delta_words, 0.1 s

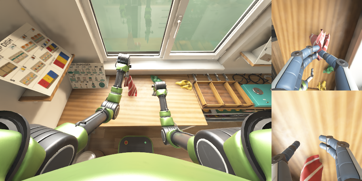R 185 808 468, -7 100 -1, -14 -2 -99, 53, tips 0 -55 145, 12 14 147, -12 14 147. L -78 642 557, 0 100 -7, 3 7 100, 0, tips 0 11 145, 12 -1 145, -12 0 146. Base. Head 0 58. Camera 1708, 0 85 53, 100 0 0

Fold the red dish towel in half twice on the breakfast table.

R right 0 open 1t500500500i500501500m500500500 L left 5 down 22 near 27 tipaway 1 ccw 2t500473484i500521488m500523487 B500500500
